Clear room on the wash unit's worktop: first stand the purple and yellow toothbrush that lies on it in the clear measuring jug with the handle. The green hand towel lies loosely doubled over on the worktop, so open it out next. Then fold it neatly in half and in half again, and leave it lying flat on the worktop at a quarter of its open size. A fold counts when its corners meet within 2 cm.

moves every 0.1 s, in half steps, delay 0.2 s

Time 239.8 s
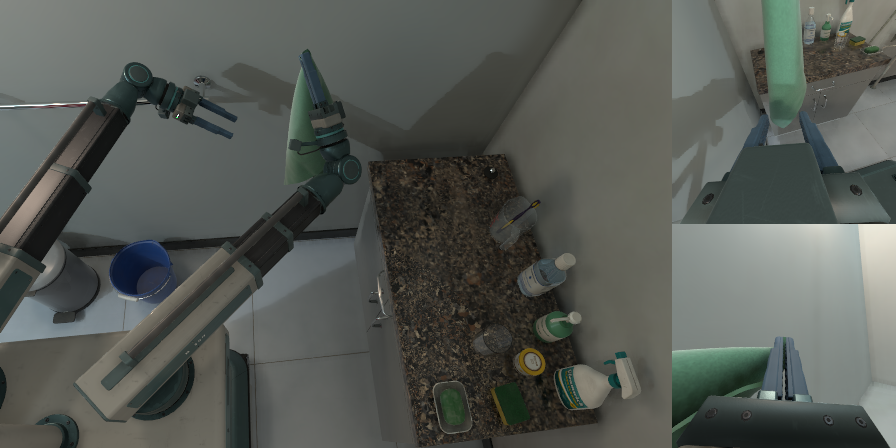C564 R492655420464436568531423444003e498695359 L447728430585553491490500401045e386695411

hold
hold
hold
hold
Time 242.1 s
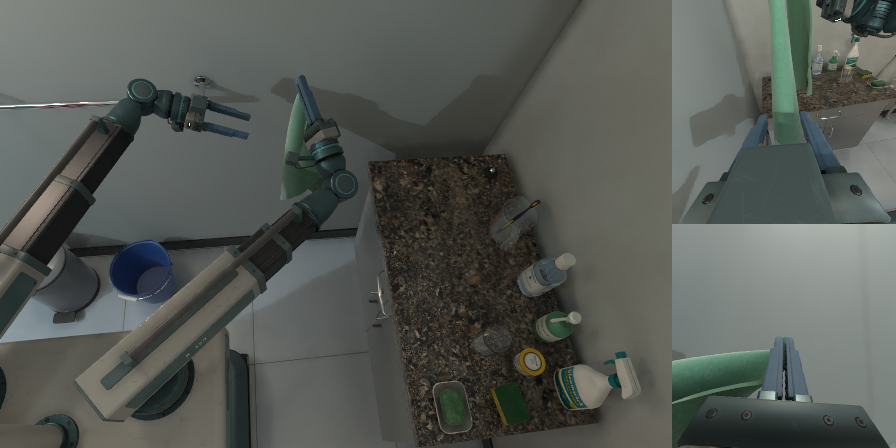C564 R490673420463465586540411480003e496695348 L459717422594535500500500400048e391695398

R492536497475500506500 L519472483501496488500
R494536498477500506500 L521472484501496488500
R494534498477502506500 L519474485501494490500
R494532498479502507500 L517476485501494490505
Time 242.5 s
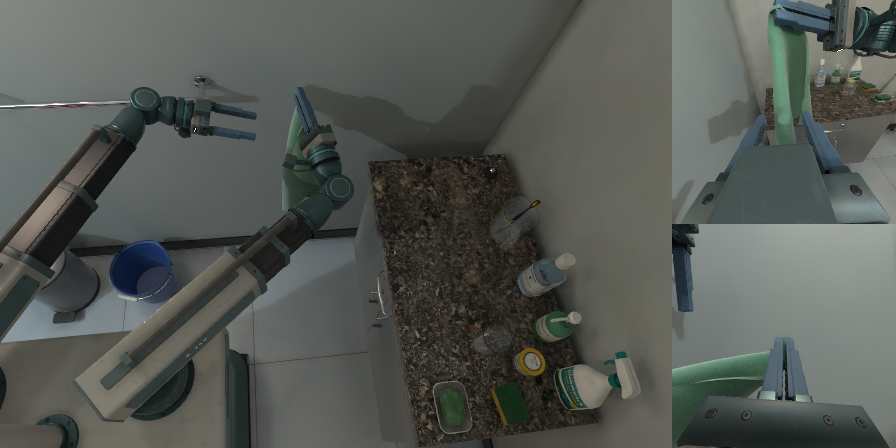C564 R489682420465478591545411496003e494695345 L464712419596526504504500400053e394695393

R492530497479502507500 L515476485501496490503
R492528497481502507500 L513478487501496490500
R492526497483502507500 L513478489501496492500
R494522498486502505500 L511482489501496492500
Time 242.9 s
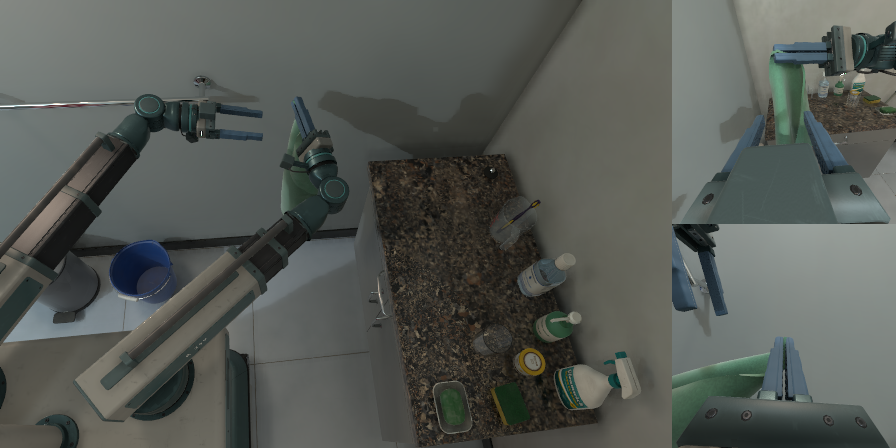C564 R488689420467491594550414509003e492695343 L469707416598519508508500400058e397695388

R496518496488502503500 L509484489
L505488492
R498500498498500502500 L500494496500500498500
R498498498
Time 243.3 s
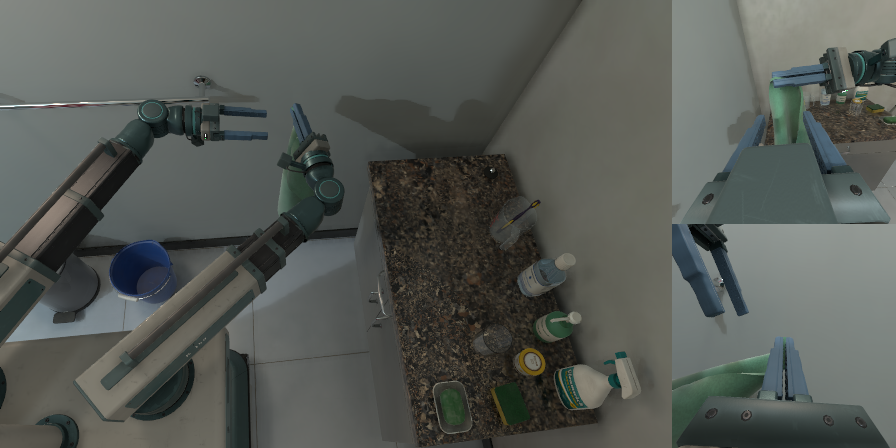C564 R487695420468499595554418517003e490695342 L472704414598514511511500401056e399695384

hold
hold
hold
hold
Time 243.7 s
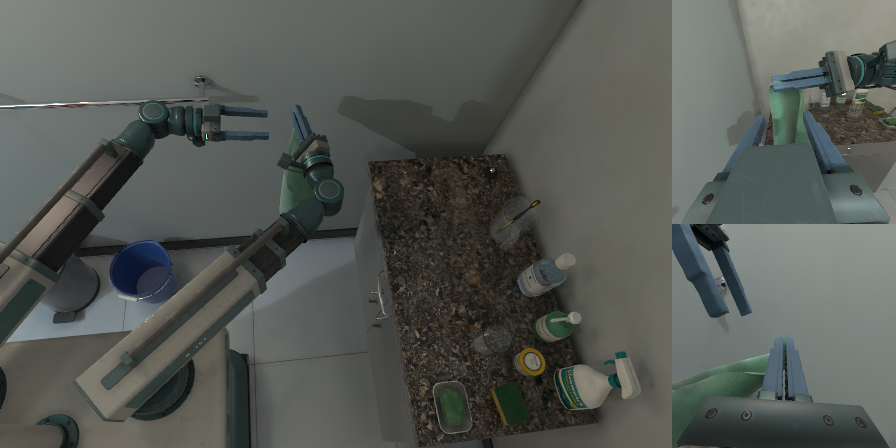C564 R488695420469500595555418518003e490695342 L472704414599513511511500401056e399695384

hold
hold
hold
hold
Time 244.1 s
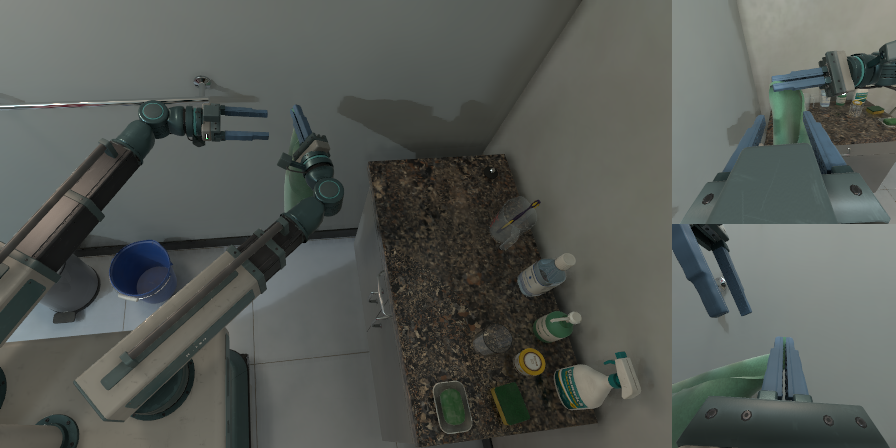C564 R488695420469500595555418518003e490695342 L472704414599513511511500401056e399695384

hold
hold
hold
hold
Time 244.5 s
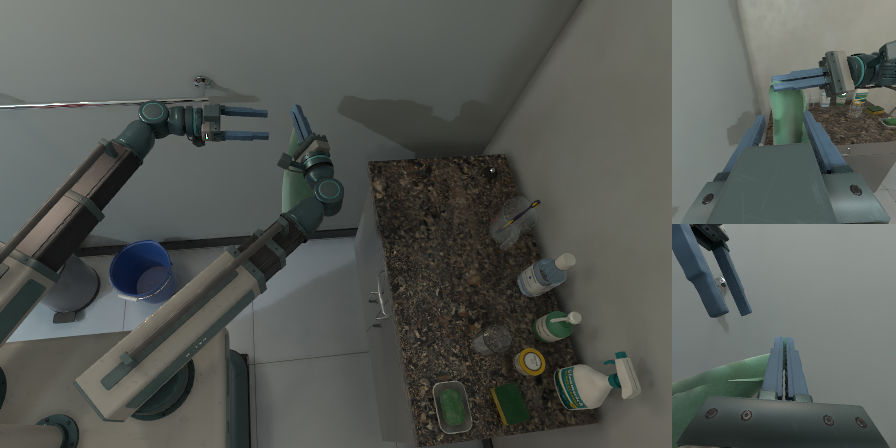C564 R488695420469500595555418518003e490695342 L472704414599513511511500401056e399695384

hold
hold
hold
hold
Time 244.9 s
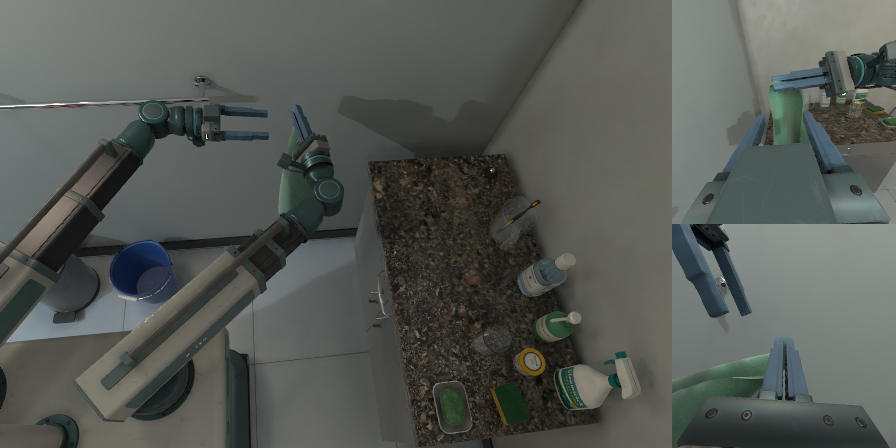C564 R488695420469500595555418518003e490695342 L472704414599513511511500401056e399695384

hold
hold
hold
hold
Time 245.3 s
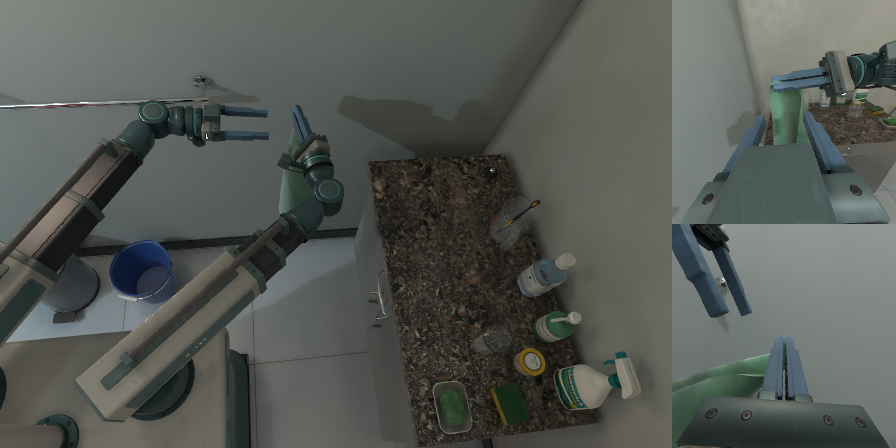C564 R488695420469500595555418518003e490695342 L472704414599513511511500401056e399695384

hold
hold
hold
hold
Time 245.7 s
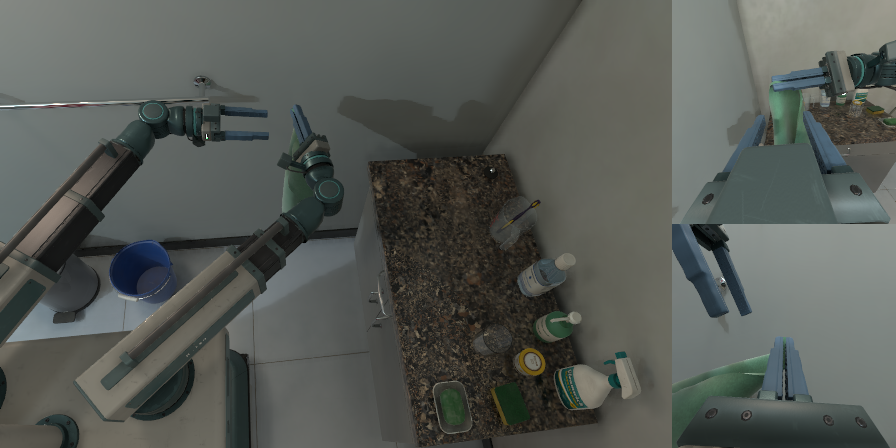C564 R488695420469500595555418518003e490695342 L472704414599513511511500401056e399695384

hold
hold
hold
hold
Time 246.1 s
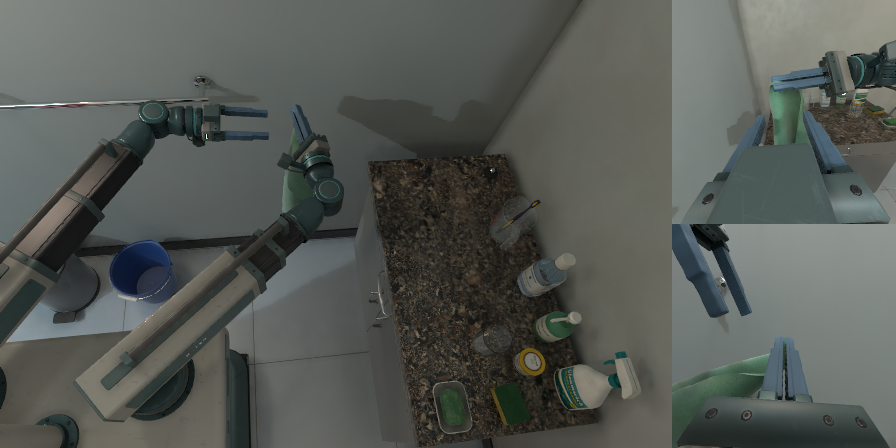C564 R488695420469500595555418518003e490695342 L472704414599513511511500401056e399695384

hold
hold
hold
hold
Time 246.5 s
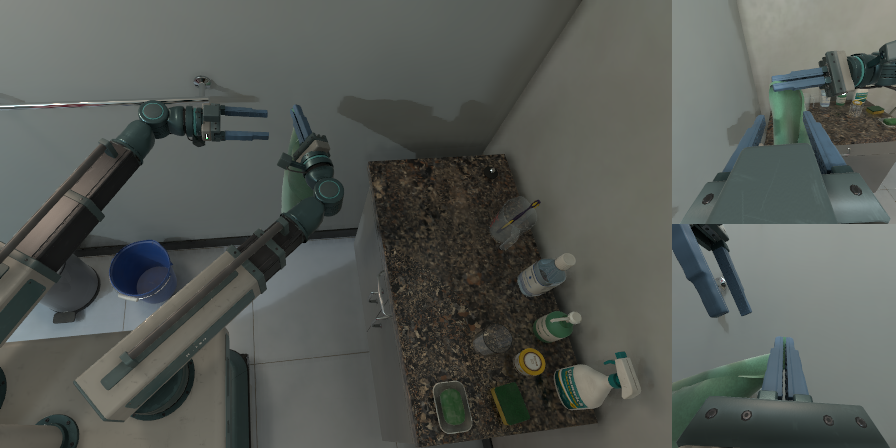C564 R488695420469500595555418518003e490695342 L472704414599513511511500401056e399695384

hold
hold
hold
hold
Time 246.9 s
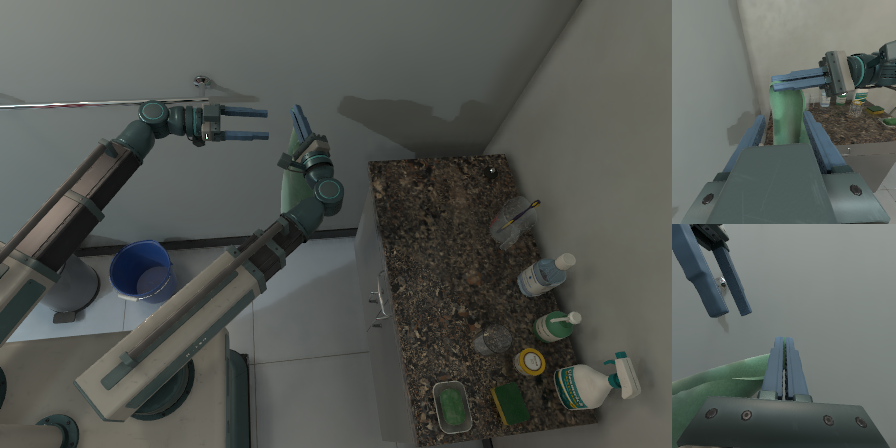C564 R488695420469500595555418518003e490695342 L472704414599513511511500401056e399695384

hold
hold
hold
hold
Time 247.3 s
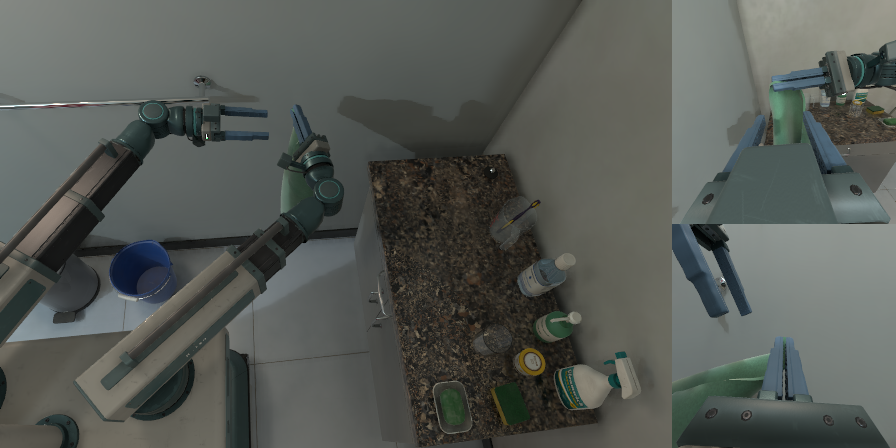C564 R488695420469500595555418518003e490695342 L472704414599513511511500401056e399695384

hold
hold
hold
hold
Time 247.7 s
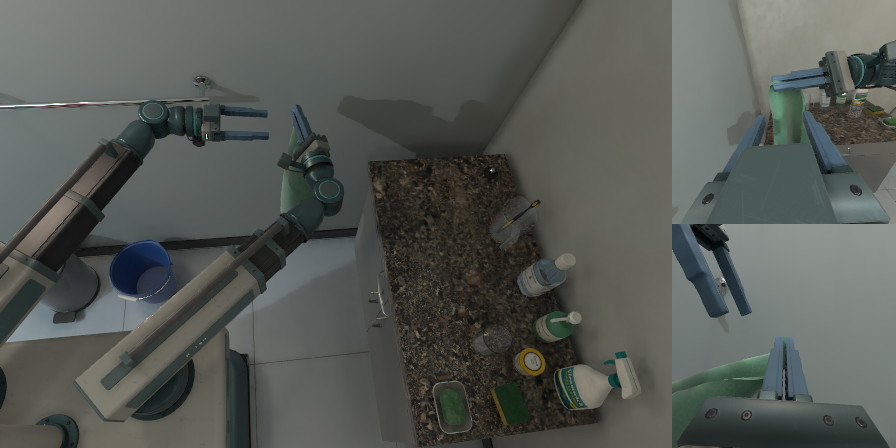C564 R488695420469500595555418518003e490695342 L472704414599513511511500401056e399695384

hold
hold
hold
hold
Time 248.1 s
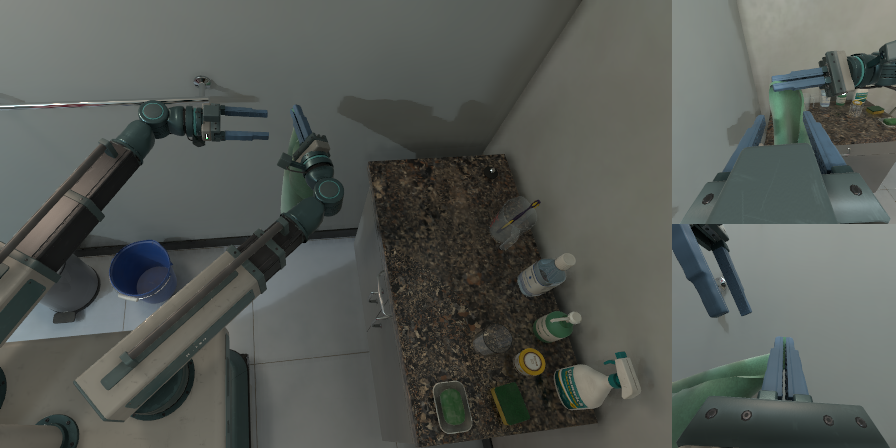C564 R488695420469500595555418518003e490695342 L472704414599513511511500401056e399695384

hold
hold
hold
hold
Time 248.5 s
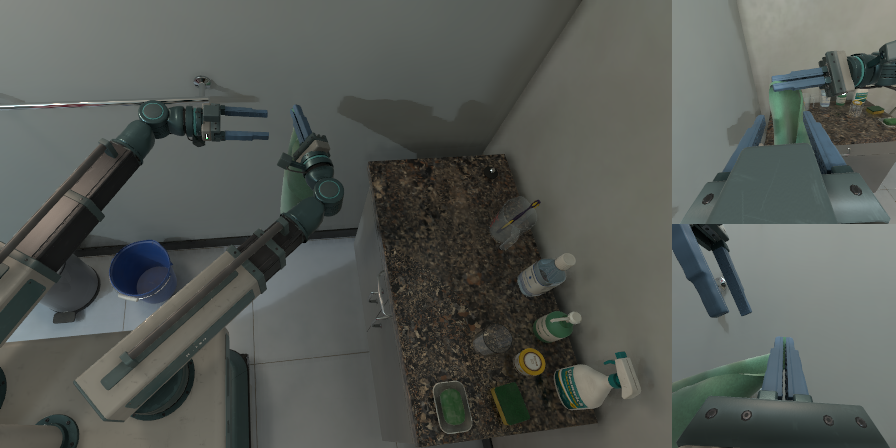C564 R488695420469500595555418518003e490695342 L472704414599513511511500401056e399695384

hold
hold
hold
hold
